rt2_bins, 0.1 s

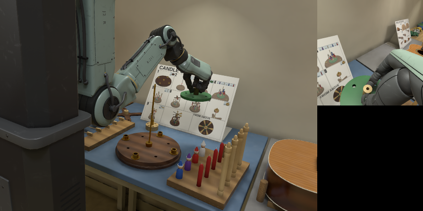R 561 -81 254, 43 14 -89, 39 -92 4, 4, tips 19 41 148, 21 73 150, 8 54 76, -14 51 68. Base. Camera -378 -414 527, 84 44 -34, 48 -87 7

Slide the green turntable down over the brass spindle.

0 128 128 128 128 128 128 255 128 128 128 128 128 128 128 128 128 128 128 128 111 128 128
